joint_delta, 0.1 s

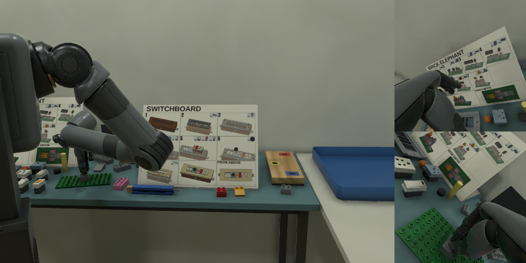R joints -9 41 -26 122 6 -65 45, 473 -249 808, 0 -1 -100, 100 -6 0, 0, tips 17 39 124, 24 51 125, 6 59 125, -13 40 67. L joints 95 37 -79 82 -114 73 -109, 603 -59 1044, 0 0 -100, -100 0 0, 96, tips 17 13 122, 29 -106 123, 6 -107 125, -18 -107 121. Torso joints 671. Base. Camera -830 -177 1286, 89 -36 -27, -38 -92 -3

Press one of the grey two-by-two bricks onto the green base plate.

R497495494484493515501500t500504500i500500500m500494500r499500500 L500497500495500499498500 B500500500
